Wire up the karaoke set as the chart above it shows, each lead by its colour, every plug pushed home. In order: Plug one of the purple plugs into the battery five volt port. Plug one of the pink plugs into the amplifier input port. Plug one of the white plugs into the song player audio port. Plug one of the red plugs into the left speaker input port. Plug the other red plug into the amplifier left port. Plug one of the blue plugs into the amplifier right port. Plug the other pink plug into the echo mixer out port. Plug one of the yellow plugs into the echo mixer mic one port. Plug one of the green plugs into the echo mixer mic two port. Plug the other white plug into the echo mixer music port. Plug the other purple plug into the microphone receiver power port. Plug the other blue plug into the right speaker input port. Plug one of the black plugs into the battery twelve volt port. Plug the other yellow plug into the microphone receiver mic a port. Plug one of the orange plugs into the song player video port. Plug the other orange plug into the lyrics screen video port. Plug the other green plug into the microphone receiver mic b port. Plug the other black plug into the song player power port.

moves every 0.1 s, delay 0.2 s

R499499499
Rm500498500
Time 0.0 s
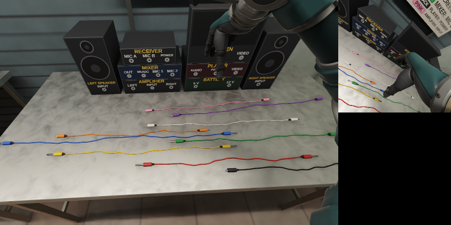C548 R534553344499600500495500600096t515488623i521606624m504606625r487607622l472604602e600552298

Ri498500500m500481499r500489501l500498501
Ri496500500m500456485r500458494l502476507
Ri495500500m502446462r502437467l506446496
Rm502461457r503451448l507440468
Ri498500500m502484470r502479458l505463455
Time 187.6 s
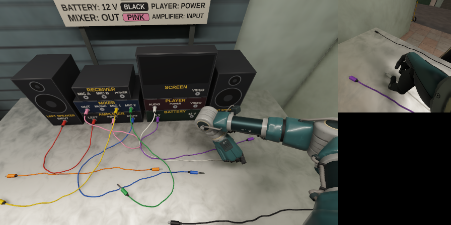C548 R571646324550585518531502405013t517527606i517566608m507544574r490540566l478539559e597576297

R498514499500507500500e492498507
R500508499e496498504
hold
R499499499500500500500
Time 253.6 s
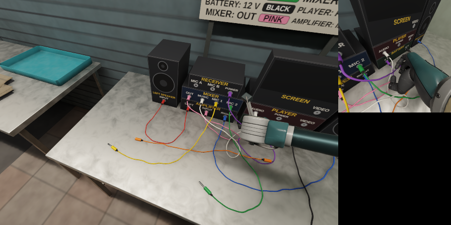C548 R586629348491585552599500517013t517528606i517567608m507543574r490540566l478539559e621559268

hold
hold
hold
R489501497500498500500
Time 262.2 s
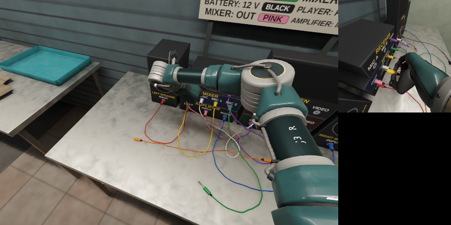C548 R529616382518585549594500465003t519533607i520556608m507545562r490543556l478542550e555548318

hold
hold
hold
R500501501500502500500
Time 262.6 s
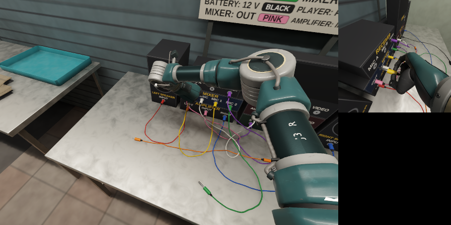C548 R530616382518585549594500465003t519533607i520556608m507545562r490543556l478542550e556549318

R502504504500503500500
R503505505500503500500
R502503505500503500500
R501501505
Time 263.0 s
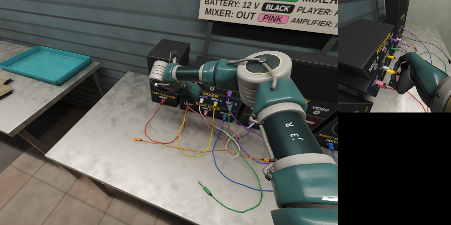C548 R531618383520586548592500462003t519533607i520556608m507545562r490543556l478542550e554550318

R501500504
R501500504
R501500503
R500500501
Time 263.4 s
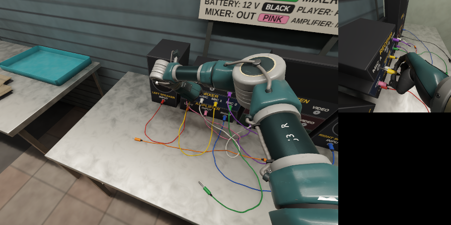C548 R532618386520586548592500460003t519533607i520556608m507545562r490543556l478542550e553551319

hold
hold
R499498499t500504497i501490494
R500496500
R500494500
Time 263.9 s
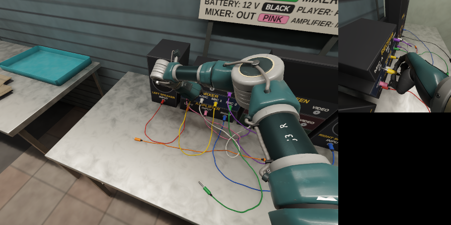C548 R532619386520586548592500460003t519533607i520556608m507545562r490543556l478542550e552552319

R499493501t500506496i500488492
R498493501t500508495i500486491
R499495501t500504497i500490494
R500497502
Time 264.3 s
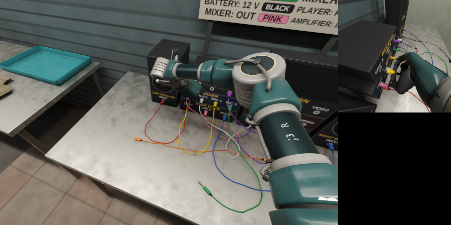C548 R532616387520586548592501460003t519533607i520556609m507545562r490543556l478542550e552550319

R501499503
R501499503t500505496i501489493
R501500504t501507495i501487491
R501501505t501509494i501485490
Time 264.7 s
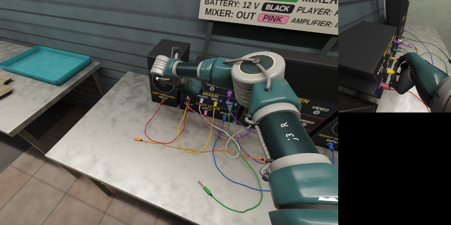C548 R532616388520586547592500460003t519533607i520556609m507545562r490543556l478542550e552550319

R501500505t501511493i501483488
R501499505t502513493i503482488
R502499505t503514492i504481487
R503500506
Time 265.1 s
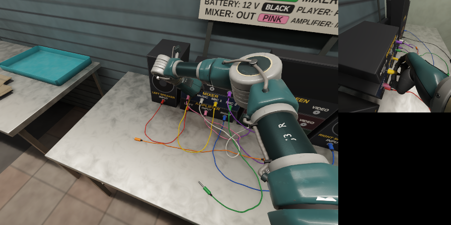C548 R533616390520586547592500460002t517534606i519556608m507545562r490543556l478542550e551551319

R503499507
R503499508
R503500508
R503499508
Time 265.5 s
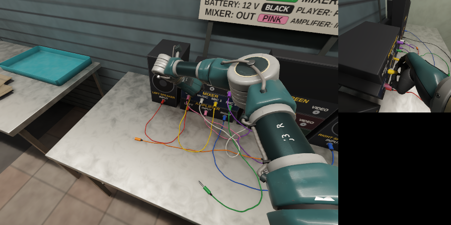C548 R533616392520586547592500460002t517534606i518556608m507545562r490543556l478542550e550552320

R502499508
R502499508
Rt502514491
hold
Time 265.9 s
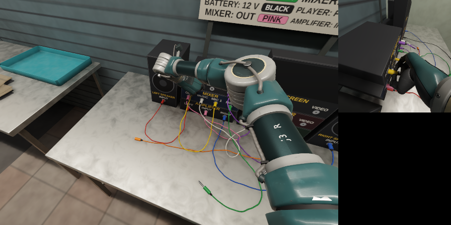C548 R534616394520586547592500460002t517534606i518557608m507545562r490543556l478542550e548553320

hold
hold
R501499503t503510495i503486491
R500499501t501503499i501495498
R500499500t500499500i500501500
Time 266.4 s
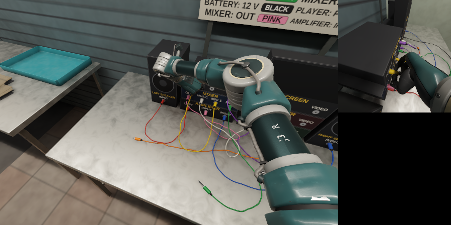C548 R534616395520586547592501460002t515534605i518557609m507545562r490543556l478542550e548553320

R500498498t500498500
R499496495t500497500i500501500
R497492491t500497500i500502500
R495487485500498499500t500494500i499508499m500499502r500499502l500499501
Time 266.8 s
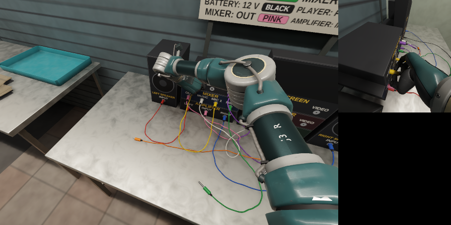C548 R534615393520586548592501460005t515533606i518559609m507545562r490543556l478542550e549551319

R494484479500495499500t501495501i499508499m500498507r500499504l500499503
R492483474500489500500t501498501m500498507l501498506
R490483469500485500500t502500500m500499507r500499506l501499504
R490485469500484500500m500500505r500500504
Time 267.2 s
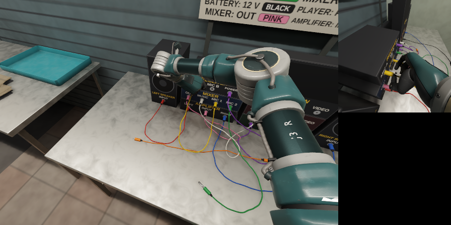C548 R532610387518585549594500465013t516527606i517566608m507544567r490542558l478541553e557545317

R491489474500485499500t501500500r500501503l500500502
R492493480500488499500m499501502r500500502
R493495485500491500500l500500502
R496497492500495500500m500500501
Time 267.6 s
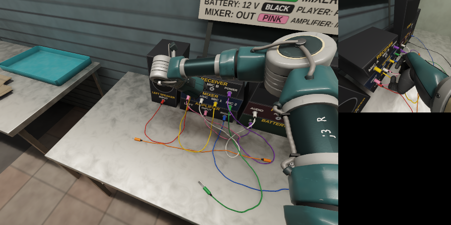C548 R528604375507585553599499488013t517527606i517567608m507543573r490542563l478540557e566538315

R498498497i500499500r500499501l501500501
Rl501500501
Rr500499501
Rr500500501l500499501 B499500501
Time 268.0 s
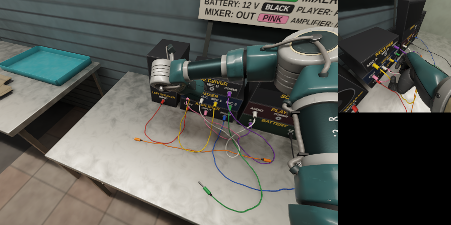C548 R527603372504585553600499494013t517527606i517567608m506543574r490540565l479540559e568537314

B495502511
B488506529
B480510546
B476512554
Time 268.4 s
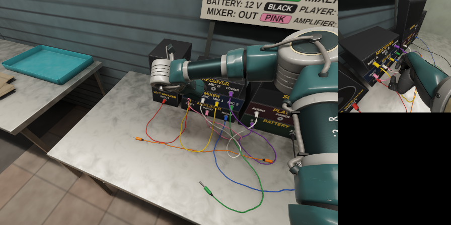C548 R526604372503585553600500494013t517527606i517567608m506543574r490540566l478539560e567537313

B477511553
B482509542
B489505524
hold
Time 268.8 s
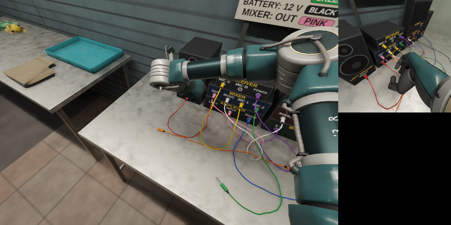C548 R527603373504585553600499494013t517527606i517567608m506543574r490540566l478539560e568537315

hold
hold
hold
hold
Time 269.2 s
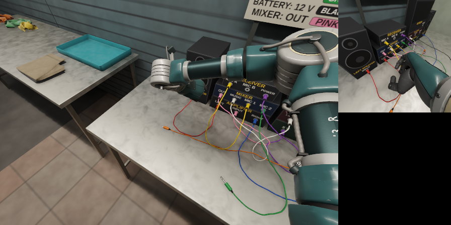C548 R527604373504585553600500494013t517527606i517567608m506543574r490540566l478539560e567537314

hold
hold
hold
R496506497500496500500
